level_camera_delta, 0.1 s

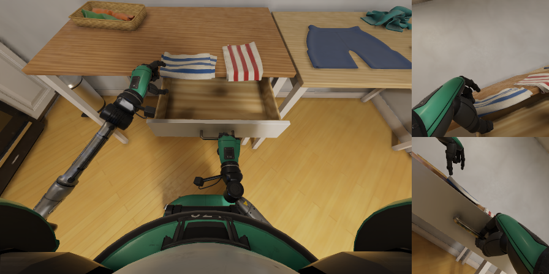R 63 498 253, 0 71 70, -1 -70 71, 0, tips 15 44 123, 17 52 124, 7 45 63, -10 43 56, -22 42 51. L -153 348 425, 42 59 69, 0 76 -65, 50, tips 15 -2 125, 15 -91 126, 7 -44 75, -10 -40 66, -22 -39 59. Base. Head 0 52. Camera 1223, 0 89 46, 100 0 0

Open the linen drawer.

R501500483497500500501t504528484i506471482m500500500r500500500l501499501 L500500500500500500499t500500500i500500500m500501499r500500500l500500500 E500500
